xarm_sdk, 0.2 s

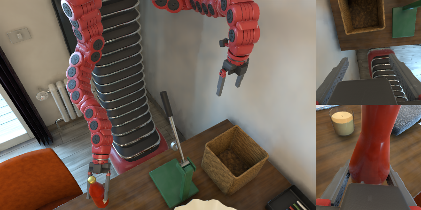R 631 -416 906, 67 -47 -57, -58 -82 0, 59. L 655 169 1252, 0 0 -100, 0 -100 0, 80. Camera 1106 -394 1927, -57 33 -75, 50 86 -1
right.set_servo_cartesian([630.8, -415.5, 905.7, 179.9, -55.0, -35.1])
right.set_gripper_position(629)
left.set_servo_cartesian([655.0, 168.7, 1251.6, 180.0, 0.1, 0.0])
left.set_gripper_position(850)

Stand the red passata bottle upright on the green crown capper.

right.set_servo_cartesian([642.5, -370.5, 907.8, 179.9, -55.1, -35.0])
right.set_gripper_position(522)
left.set_servo_cartesian([654.6, 169.1, 1251.7, 179.9, 0.1, 0.0])
